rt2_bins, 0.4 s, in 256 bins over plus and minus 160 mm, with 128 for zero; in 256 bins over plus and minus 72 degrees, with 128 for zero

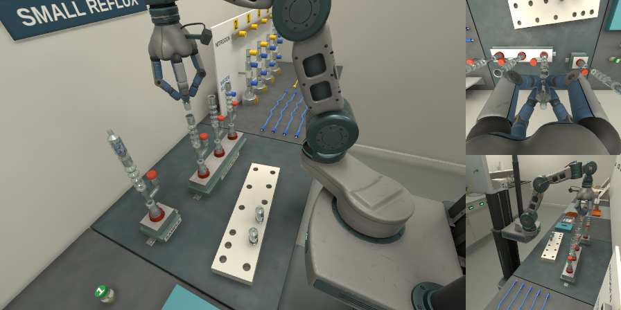R 561 -15 374, 0 0 -100, 70 71 0, 19, tips 0 -19 157, 20 0 157, 0 19 158, -19 0 157. Base. Camera 193 390 604, 38 -65 -66, -89 -45 -7

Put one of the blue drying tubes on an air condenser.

0 127 130 121 128 128 128 249 128 128 128 128 128 128 128 128 128 128 128 128 128 128 128
